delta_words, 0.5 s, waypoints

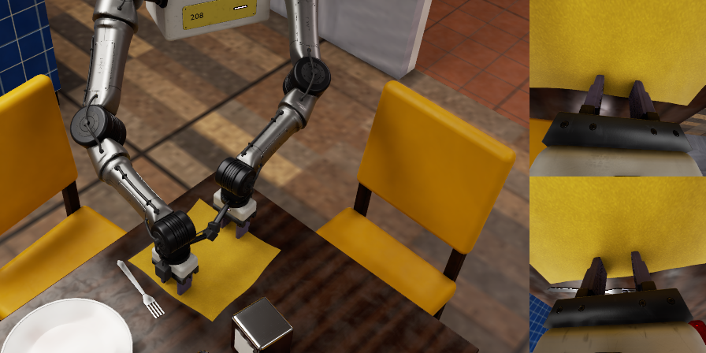R -127 1340 969, 0 100 0, 78 0 -62, 41. L 1 1340 1141, 0 100 0, -78 0 62, 41. Base. Camera 2103, 4 71 70, 100 -6 0

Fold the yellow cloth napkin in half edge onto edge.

R down 5 away 2 tipaway 0 close 9 L right 1 down 4 away 2 close 10
